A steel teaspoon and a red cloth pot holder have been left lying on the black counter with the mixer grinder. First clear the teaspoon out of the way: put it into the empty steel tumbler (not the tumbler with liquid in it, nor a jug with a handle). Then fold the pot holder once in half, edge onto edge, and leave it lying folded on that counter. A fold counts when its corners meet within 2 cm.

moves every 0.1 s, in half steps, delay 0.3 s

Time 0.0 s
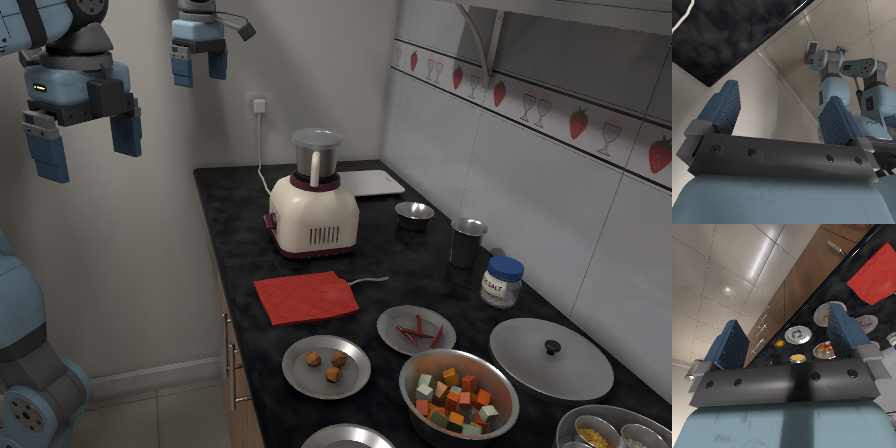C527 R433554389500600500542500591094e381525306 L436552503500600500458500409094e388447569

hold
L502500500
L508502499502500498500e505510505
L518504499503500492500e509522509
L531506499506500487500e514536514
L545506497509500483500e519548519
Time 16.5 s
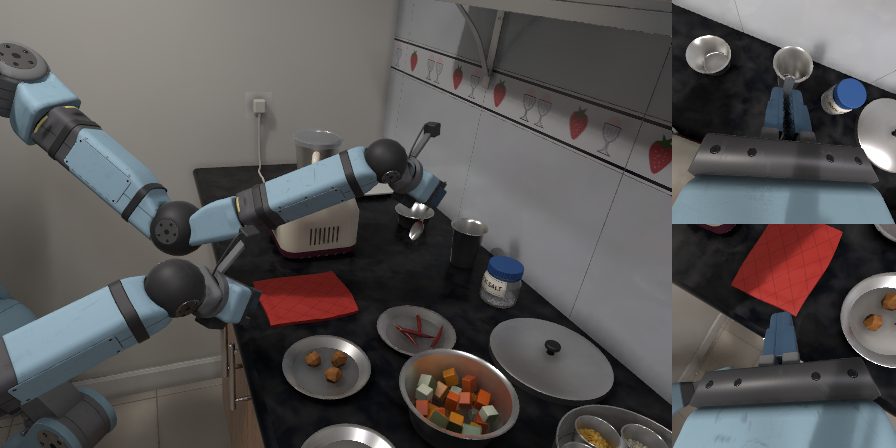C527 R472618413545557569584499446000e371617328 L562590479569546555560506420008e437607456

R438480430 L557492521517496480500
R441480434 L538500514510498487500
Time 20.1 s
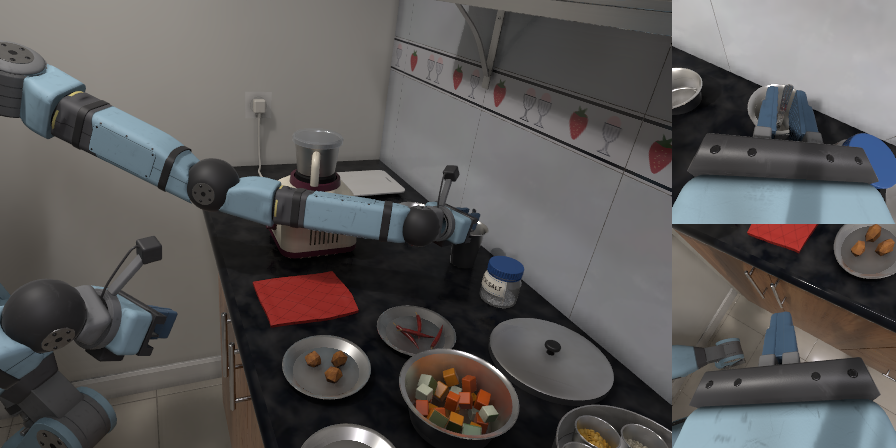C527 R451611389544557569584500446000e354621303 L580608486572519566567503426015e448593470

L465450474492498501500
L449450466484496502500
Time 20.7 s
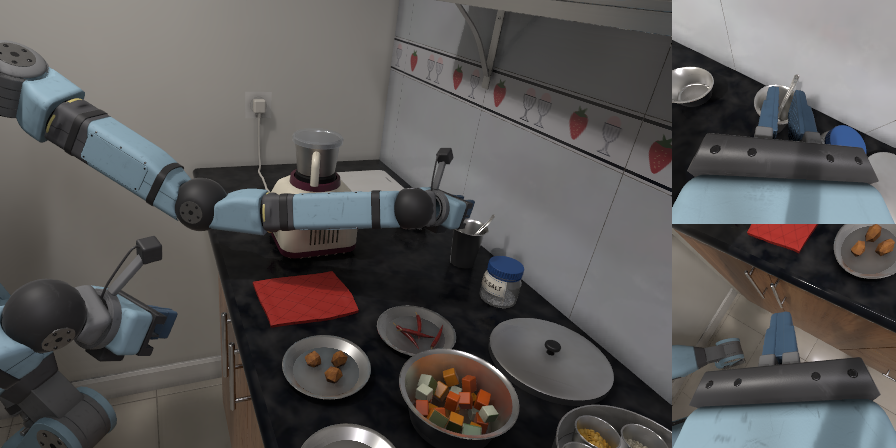C527 R451611389544557569584500446000e354621303 L571597480571527565569496427016e440605461

L430530465452474511500
L433526463456472511500
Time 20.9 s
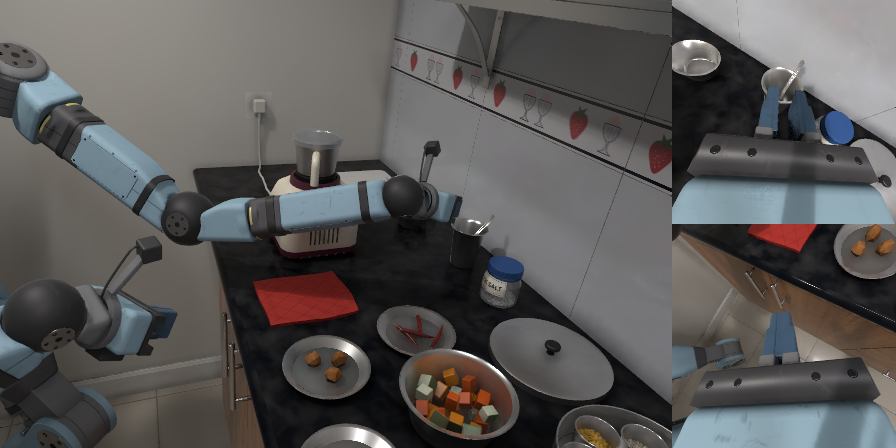C527 R451611389544557569584500446000e354620303 L563600476566541563573486433016e435609454

L435524464457470514500
L435522464457468514500
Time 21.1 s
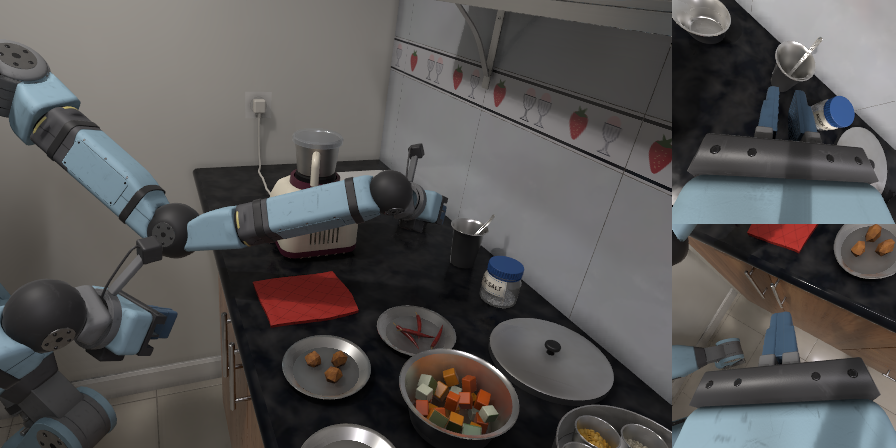C527 R451611389544557569584500446000e354620303 L555603473559555559579476444016e432610448

L437522464457466516500
L439520462459466516500
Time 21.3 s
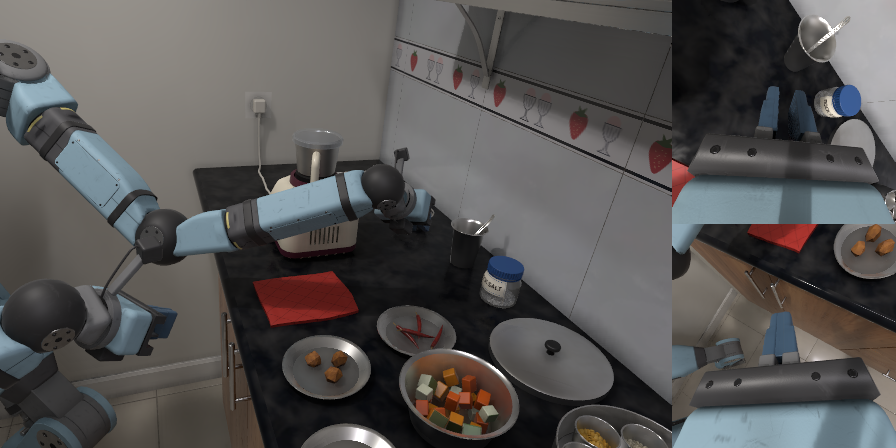C527 R450611389544557569584500446000e354621303 L547606469550567555585472456016e429609442

L439518462459466516500
L439518462459466518500
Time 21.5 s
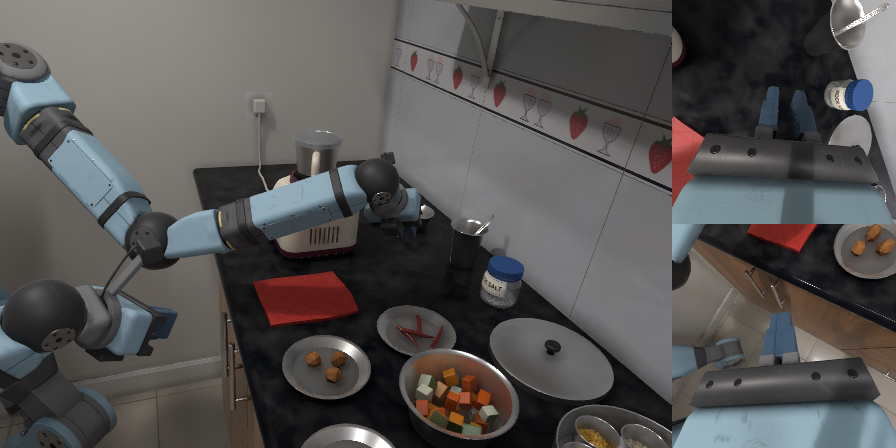C527 R451611389544557569584500446000e354621303 L540608465540578549591470472016e428607437

L441516461461464518500
L443516461463464519500
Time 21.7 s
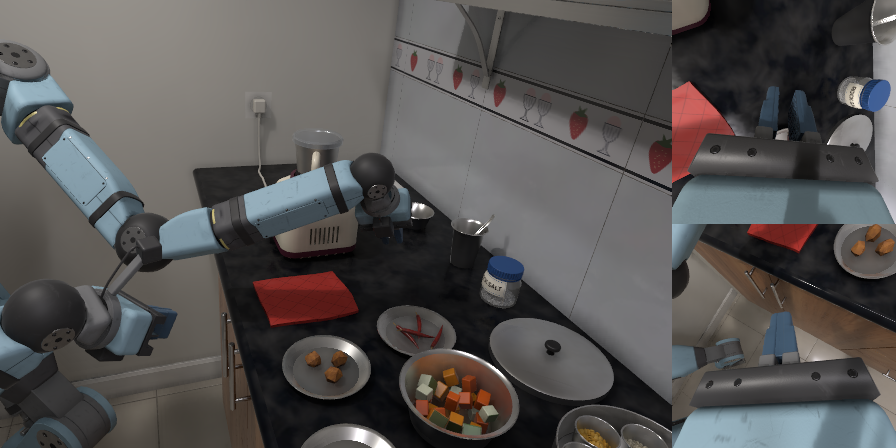C527 R451611389544557569584500446000e354621303 L533610461530587540595473488016e426606432

L445514463463466517500
L449512466465470515500
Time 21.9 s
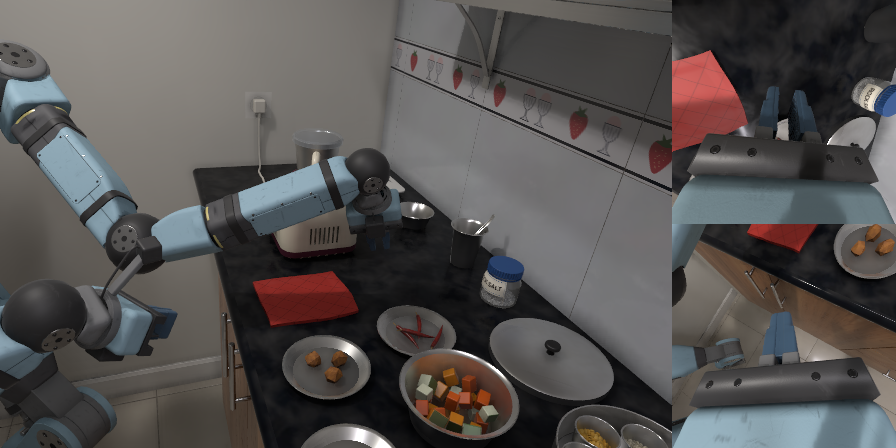C527 R450611389544557569584500446000e354621303 L526612457519594529598479504016e424603428

L462508472474476514500
L475504480482484509500
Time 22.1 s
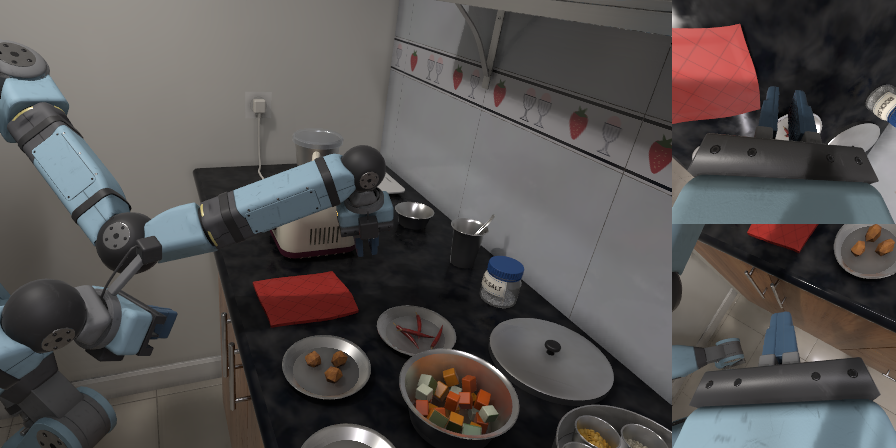C527 R451611389544557569584500446000e354621303 L520614453510598517597487520016e422601424

L487502490491492505500
hold
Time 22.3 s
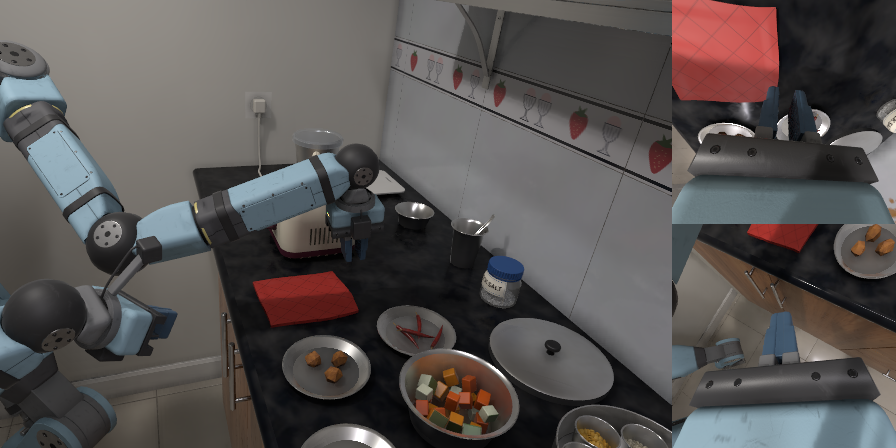C527 R450611389544557569584500446000e354621303 L514615449504600506595495531016e421600422

hold
hold
